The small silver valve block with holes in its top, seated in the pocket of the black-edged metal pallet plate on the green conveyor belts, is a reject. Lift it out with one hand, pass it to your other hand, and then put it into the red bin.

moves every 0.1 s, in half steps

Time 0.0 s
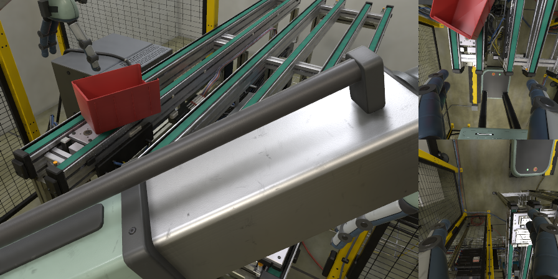C538 R559583308500600500413500549126t500425646i512574647m488574647e536532303 L422583435500600500587500451126t500575645i512426647m488426647e411532415

R500498500t500501500i500499500m500499500
R495504509500506500500t500512500i500488500m500488500
R488514519500516500500 L497498501
R479526537500528500500t500510499i500490499m500490499 L497498501
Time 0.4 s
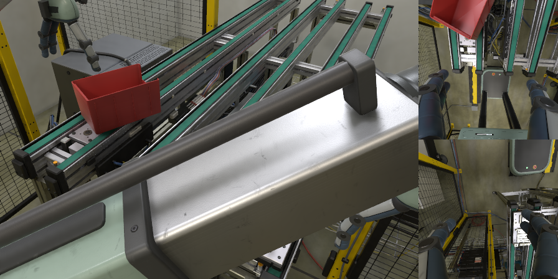C538 R558584309500600500414500552112t500435646i512564647m488564647e536533304 L422583435500600500587500451126t500575645i512426647m488426647e411532415

R472538551500538500500t500507499i500490499m500490499
R465550568500550500500t500506500i500489500m500489500
R459562578500560500500t500506500i500488500m500488500
R456568586500566500500t500506500i500488500m500488500
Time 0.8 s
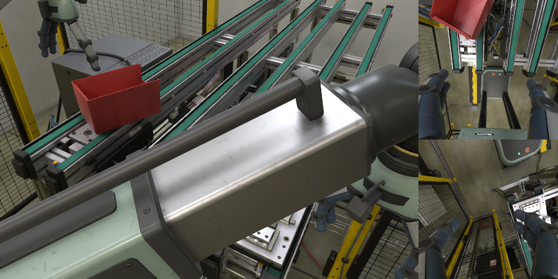C538 R551594322500600500436500577088t500444646i512549647m488549647e530540313 L422583435500600500587500451126t500575645i512426647m488426647e410532415

R454572587500568500500t500507500i500488500m500488500
R454574587500570500500t500508500i500488500m500488500
R454576587500570500500t500509500i500488500m500488500
R455578588502570501500t500509500i500488500m500488500
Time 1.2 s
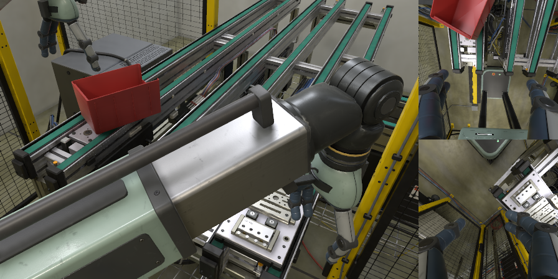C538 R544606335500600499469501595067t500452646i512536647m488536647e523552325 L422583435500600500587500451126t500575645i512426647m488426647e410532415

R455576588503570499500t500509500i500495500m500495500
R454576587503570499500t500509500i500495500m500495500
R454576587500570500500t500512500
R459576578500568500500t500501500i500498500m500498500
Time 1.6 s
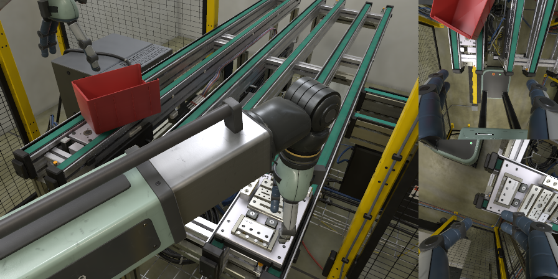C538 R536620351500600499512501599048t500464646i512529647m488529647e516563338 L422583435500600500587500451126t500575645i512426647m488426647e410532415

R466576566500562500500t500509498i500491498m500491498
R475568548502552501500t500505500i500499500m500499500 L500498500
R483554534502538501500t500510498i500495499m500495499
R490532520503524499500t500501501i500504501m500504501
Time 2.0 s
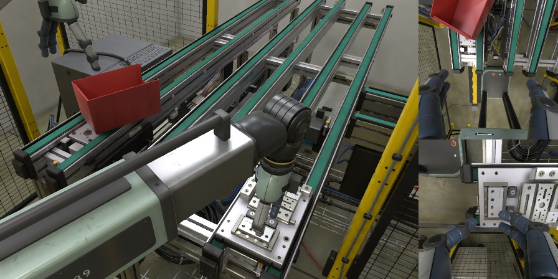C538 R531634362500600499546501589035t500473644i512524646m488524646e512573346 L422583435500600500587500451126t500575645i512426647m488426647e411532415

R495514509
hold
R497500501500500500500
hold
R500498500
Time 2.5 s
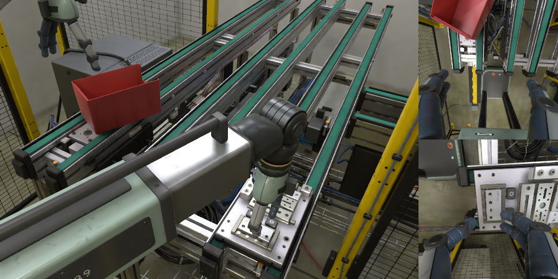C538 R531635362500600500548500588041t500471646i512528647m488528647e511575347 L422583435500600500587500451126t500575645i512426647m488426647e411532415

hold
hold
R500496500
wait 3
R497504507
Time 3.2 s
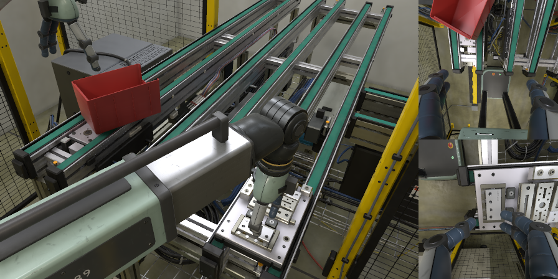C538 R531635362500600500548500588041t500471646i512528647m488528647e511575347 L422583435500600500587500451126t500575645i512426647m488426647e411532415

R496512516
R493520523
R493520523
R494514517
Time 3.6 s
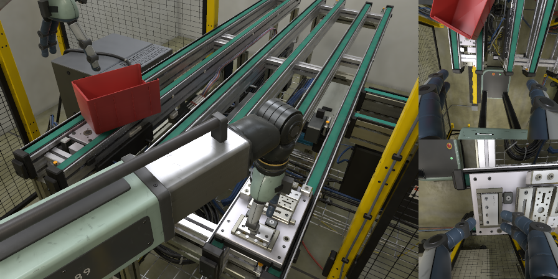C538 R530637365500600500548500588041t500471646i512528647m488528647e511577350 L422583435500600500587500451126t500575645i512426647m488426647e411532415

hold
hold
hold
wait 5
R500506500
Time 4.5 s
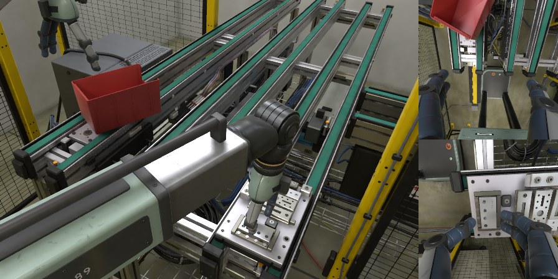C538 R529639367500600500548500588041t500471646i512528647m488528647e511578350 L422583435500600500587500451126t500575645i512426647m488426647e411532415

R499516502
R497522501
R496524500
R498522499
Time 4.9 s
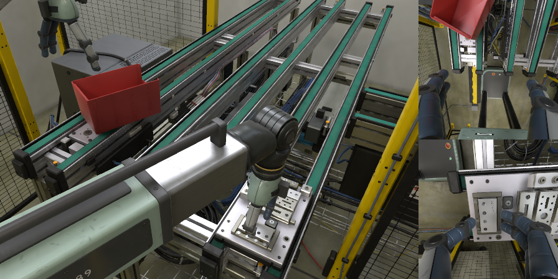C538 R529642367500600500548500588041t500471646i512528647m488528647e510581350 L422583435500600500587500451126t500575645i512426647m488426647e411532415

R498522499
R500520500
R498516499
R500514500
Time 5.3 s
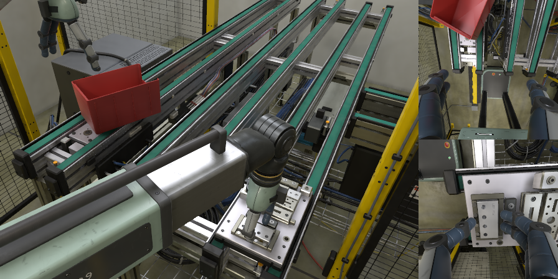C538 R529646367500600500548500588040t500471646i512528647m488528647e510584350 L422583435500600500587500451126t500575645i512426647m488426647e411532415

R500514500
R499514502
hold
hold
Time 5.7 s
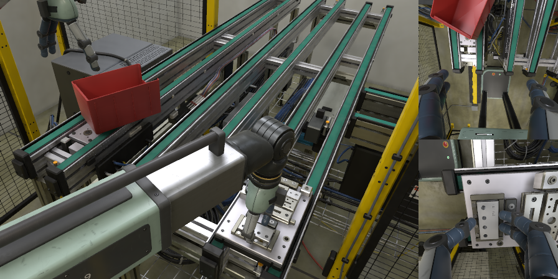C538 R529646367501600501548499588038t500471646i512526646m488526646e510585350 L422582434500600500587500451126t500575645i512426647m488426647e411532415

Rt500506500i500498501m500497501
Ri500497501
Rt500506500i500497501m500497501
Rt500501500i500497501m500497501
Ri500496501m500496501
hold
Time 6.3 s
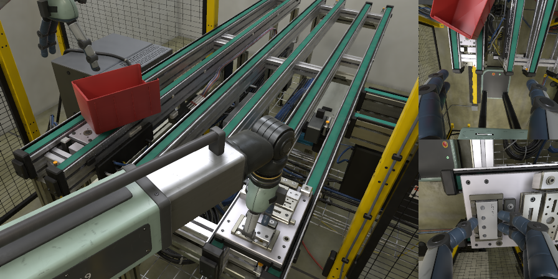C538 R529646367501600501548499588032t500474646i512523646m488523646e510585350 L422583435500600500587500451126t500575645i512426647m488426647e411532415

Ri500495500m500495500
Rm500495500
R497512497t500505499i500498500m500498500
R498506495t500513496i500493498m500493498
R498502495t500520493i500487496m500487496
R499498497t500521492i500485495m500485495
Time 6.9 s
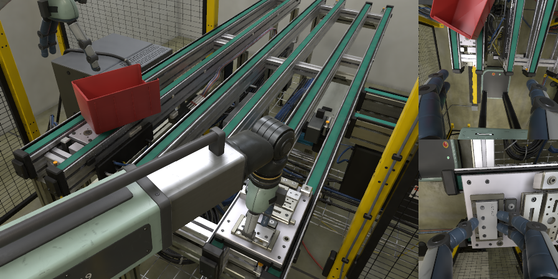C538 R529646367501600501548499588029t500476646i512522646m488522646e510585350 L422583435500600500587500451126t500575645i512426647m488426647e411532415

R501494498
R500490500
R500486500
R498482499
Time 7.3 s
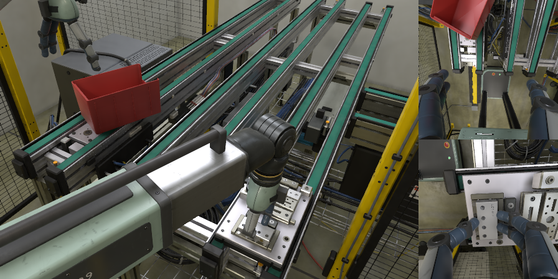C538 R529645367500600500548500588029t500476645i512522646m488522646e510584350 L422582435500600500587500451126t500575645i512426647m488426647e411532415

R498480499
R498480499
R500480500
R500486500
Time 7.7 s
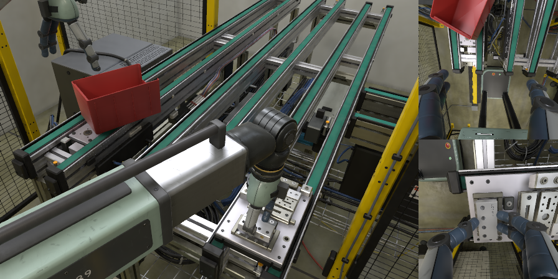C538 R529642367500600500548500588028t500476645i512522646m488522646e510581350 L422582435500600500587500451126t500575645i512426647m488426647e411532415

hold
hold
hold
R500498500500514500500t500517494i500487496m500486496
R500500500500528500500t500516494m500487496
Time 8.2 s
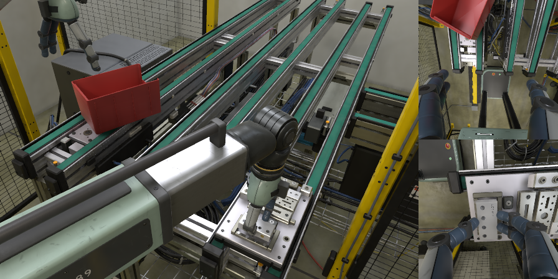C538 R529642367500600500549500587029t500476645i512522646m488522646e510581350 L422583435500600500587500451126t500575645i512426647m488426647e411532415

R500504500500540500500t500515495i500488497m500488497
R499508497500542500500i500489497
R499514497500534500500t500514496m500489497
R501520498500524500500
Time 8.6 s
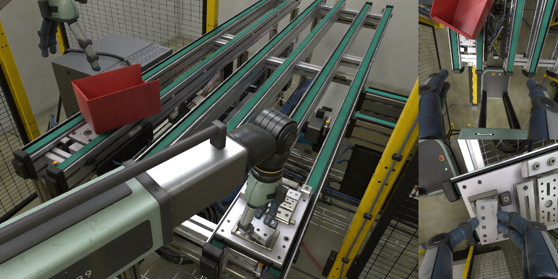C538 R529643367500600500567500574029t500476645i512522646m488522646e510582350 L422583435500600500587500451126t500575645i512426647m488426647e411532415

R500526500t500513496
R500528500i500490497
R499526502
hold
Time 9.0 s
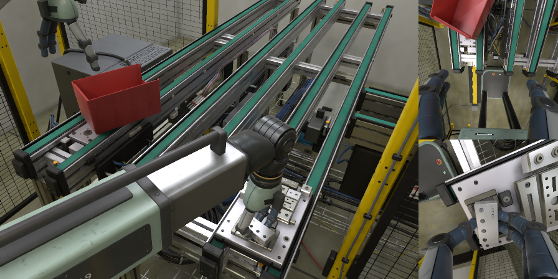C538 R529646367500600500573500569029t500476645i512521646m488522646e511585350 L422582435500600500587500451126t500575645i512426647m488426647e411532415

Ri500491498m500490498
hold
hold
R499494502t500521492i500485495m500484494 L503516499t500488500i500512500m500512500
R497476503501500503500t500527489i500480493m500479492 L508534497497500497500
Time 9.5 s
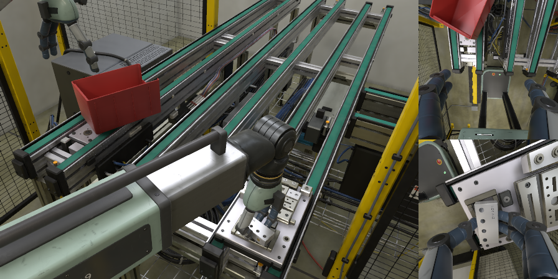C538 R529646367500600500573500569028t500476645i512521646m488522646e511585350 L422584434500600500587500451118t500568646i512433647m488433647e411532415

R482450514505502510500 L519554490487496489500t500489499i500511499m500511499
R461428528509506521500 L533562481476492480500t500493499i500511499m500511499
R433428547516508536500t500526489 L548562471462490470500t500494500i500505500m500505500
R414436561521510551500 L561556464454488463500t500494500i500505500m500505500
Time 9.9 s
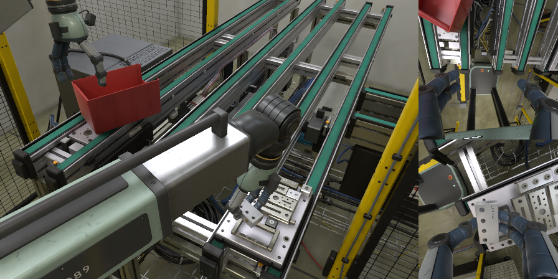C538 R521635373485599507575507566028t500477645i512521646m488522646e511577352 L429595430513598484588481457097t500558646i512444646m488444646e410542418

R401442573526512559500 L568546464449486459500t500502501i500504501m500504501
R397444578527514562500 L571536465450486457500t500494502i500512501m500512501
R399444579527514564500 L569526471448486456500t500498500i500501500m500501500
R404444577527514564500 L566518474448486456500t500492500i500504500m500504500
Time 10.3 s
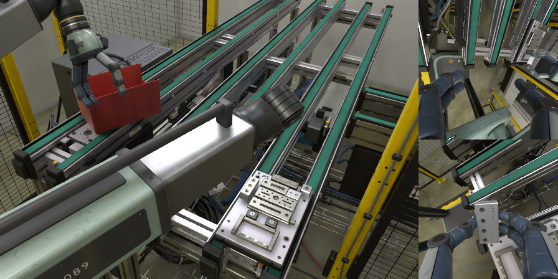C538 R504626385456587522575522563028t500477645i512521646m488522646e513575355 L441601424536585461583452472086t500555647i512451647m488451647e408554426

R413444576527514564500 L564512480448484456500t500500498i500495499m500495499
R420442574529514565500 L561506485448484456500t500501499
R427440573529514565500 L557500492448484456500
R434438571529514565500 L554496499448486456500i500498500m500498500
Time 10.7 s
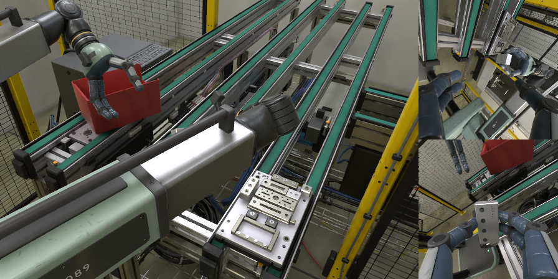C538 R487614400427555541566542562028t500477645i512521646m488522646e514580358 L454602421562552441566425503090t500554645i512447646m488447646e406570433

R443436570527514564500 L549492506448486456500
R451434567527514562500 L545490511449486459500
R460438560526514559500 L537490516453486460500
R468446550524512554500 L532490517458488464500
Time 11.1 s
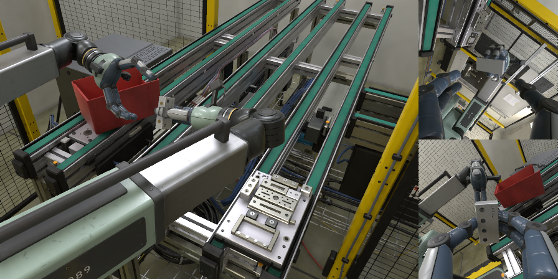C538 R479603411418523552555553564028t500477645i512521646m488522646e512588362 L462600422574520436547417529091t500554645i512446647m488446647e406586438

R477458538518510541500 L523492513466490472500
R483472528513508528500 L516492508476492480500
R490482515507504516500
R495492507503502508500 L504498501495498496500
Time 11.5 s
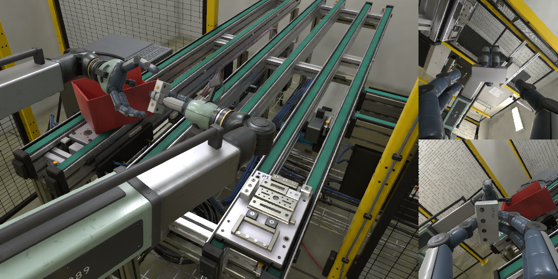C538 R476597417418501557547558567028t500477645i512521646m488522646e509594364 L465598424579499438534417545091t500554645i512446647m488446647e407596439

L500498500
hold
hold
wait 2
L498496499
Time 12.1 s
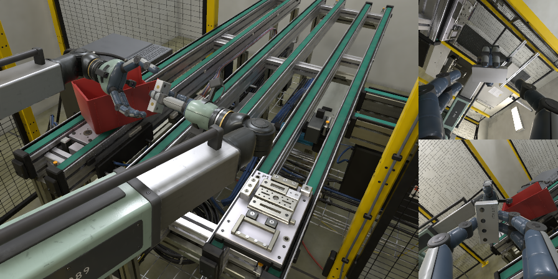C538 R476597417418500557547558567028t500477645i512521646m488522646e509594364 L465598425579499439534417545091t500554645i512446647m488446647e407596439

hold
hold
hold
L505500498497504497500
L512500496495510496500
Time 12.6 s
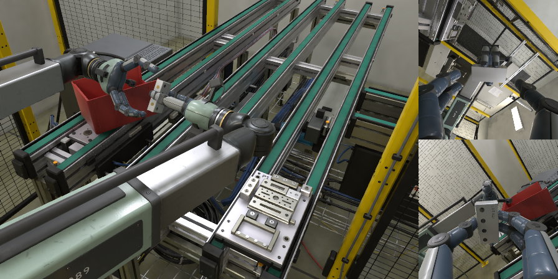C538 R476597417418500557547558567028t500477645i512521646m488522646e509594364 L465598424579498438533417545091t500554645i512446647m488446647e407596439

L524500488494514493500
L536496480492516493500
L537496471494512493500
L532496472
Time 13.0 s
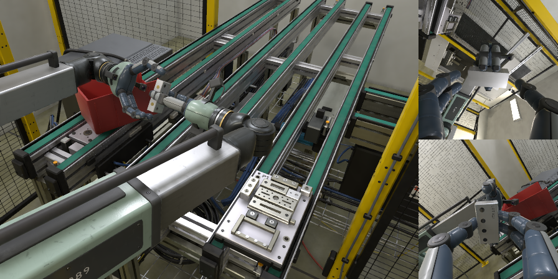C538 R476597417418500557547558567028t500477645i512521646m488522646e509594364 L470598421573492432534418546091t500554645i512446647m488446647e415599441

L521496478
hold
hold
hold
Lt500493500i500506500m500506500
